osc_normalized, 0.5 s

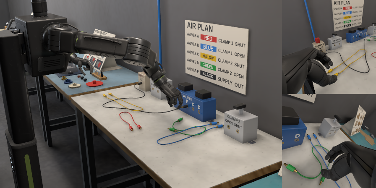R 540 -285 112, 14 7 -99, 43 -90 0, 25, tips 12 20 104, 20 58 105, 6 58 105, -8 34 55, -18 33 50. L 361 381 151, 4 -59 -81, -97 17 -18, 24, tips 13 -21 104, 20 -58 105, 6 -58 105, -8 -34 55, -18 -33 50. Base. Camera -291 -1580 688, 43 84 -32, 88 -47 -5

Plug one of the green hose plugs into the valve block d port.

[-0.005, -0.001, 0.002, 0.000, 0.000, 0.000, 0.40, 0.000, 0.000, 0.000, 0.000, 0.000, 0.000, 0.000, 0.000, 0.000, 0.000, 0.000, 0.000, 0.000, 0.000, 0.000, -0.004, -0.001, 0.001, 0.000, 0.000, 0.000, 0.40, 0.000, 0.000, 0.000, 0.000, 0.000, 0.000, 0.000, 0.000, 0.000, 0.000, 0.000, 0.000, 0.000, 0.000, 0.000, -0.204, 0.332, 0.004]
